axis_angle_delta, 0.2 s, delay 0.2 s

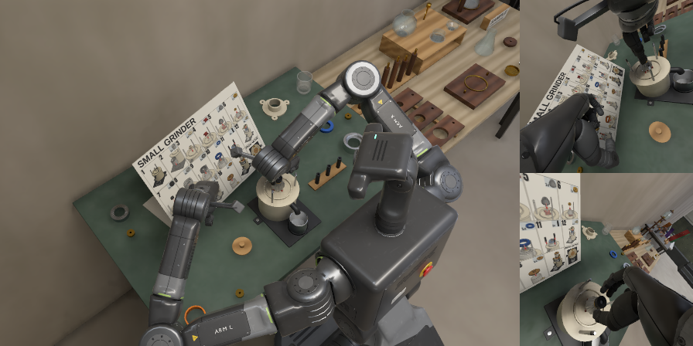R 390 3 982, 0 0 -100, 46 -89 0, 32, tips 19 21 125, 24 67 126, 6 68 126, -10 40 66, -21 39 60. L 410 223 1001, 0 0 -100, -70 71 0, 30, tips 16 -16 107, 16 -78 108, 6 -44 74, -10 -40 66, -21 -39 60. Base. Camera -160 529 2078, 44 -37 -82, -65 -76 -1

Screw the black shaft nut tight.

right position: -0.3 -0.2 -0.2; rotation: 0.00 0.00 1.00 48.5; gripper: 2.8; thumb: -0.3 0.4 0.0; index: 0.0 0.1 0.0; middle: 0.0 0.1 0.0; ring: 0.0 -0.1 0.0; little: 0.1 0.0 0.0
left position: -0.1 -0.1 0.1; rotation: 0.65 -0.76 -0.02 0.1; gripper: 3.0; thumb: 0.0 0.0 0.0; index: 0.0 0.0 0.0; middle: 0.0 0.0 0.0; ring: 0.0 0.0 0.0; little: 0.0 0.0 0.0
base: 0.0 0.0 0.0
